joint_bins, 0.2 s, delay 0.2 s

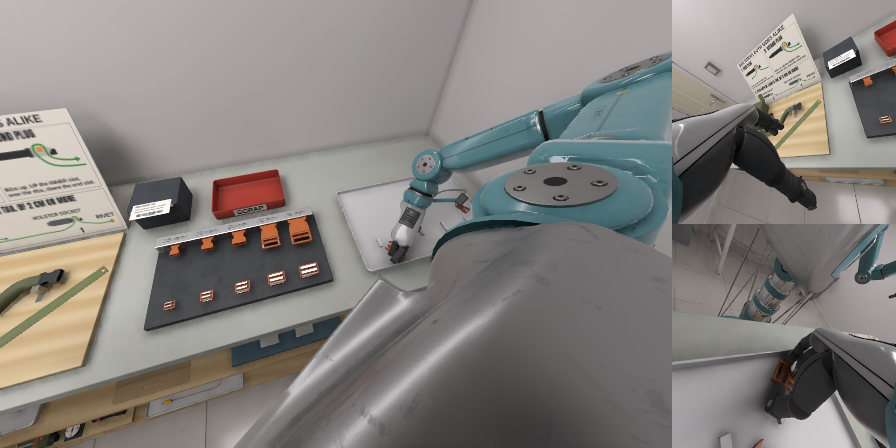R joints 70 101 -107 113 124 -53 -112, 203 -409 1, 0 0 -100, -12 99 0, 17, tips 17 24 106, 17 68 107, 6 43 72. L joints 52 36 -24 129 41 -115 44, 462 226 227, 0 0 -100, -100 0 0, 96, tips 15 12 123, 21 -106 124, 4 -106 125. Torso joints 329. Base. Head -49 52. Camera 110 -57 528, 41 -47 -78, -75 -66 0

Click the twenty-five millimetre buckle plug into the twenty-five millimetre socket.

129 131 133 131 127 124 132 37 128 127 128 128 128 129 128 128 127 128 128 128 128 128 128 128 255 128 128 128 128 128 128 128 128 128 128 128 128 128 128 128
